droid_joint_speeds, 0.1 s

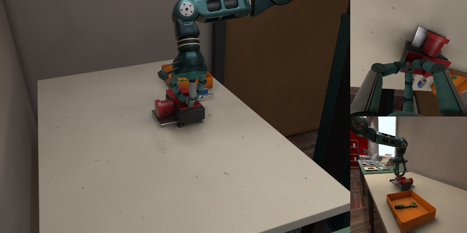R joints 5 23 63 30 -86 91, 504 -8 84, -4 -17 -99, -13 -98 17, 18, tips 0 -16 151, 16 9 151, -15 9 151. Torso joints 844. Base. Camera 783 849 535, -23 -84 -49, -96 28 -3

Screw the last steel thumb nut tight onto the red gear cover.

[-0.08, -0.22, 0.35, -0.41, 0.89, 2.00, 0.98, 0.000, 0.000, 0.000, -0.010, 0.000, 0.000, 0.000, 0.000, 0.000, 0.000, 0.000, 0.000, 0.00]
